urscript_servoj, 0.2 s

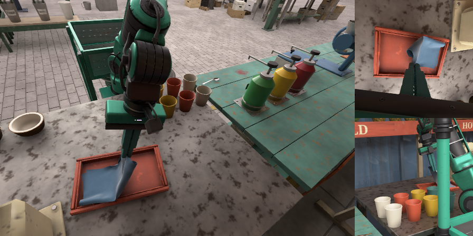R joints -26 24 -51 97 -10 65 0, 797 -235 139, -6 -24 -97, -23 -94 25, 3. Camera 1082 -288 558, -57 43 -70, 52 85 10
servoj([-0.4474, 0.4136, -0.8843, 1.6859, -0.1667, 1.1282, 0.0085])
rq_move(250)

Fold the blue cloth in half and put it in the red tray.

servoj([-0.5745, 0.4788, -0.9182, 1.7299, -0.0618, 1.0740, 0.0179])
rq_move(255)
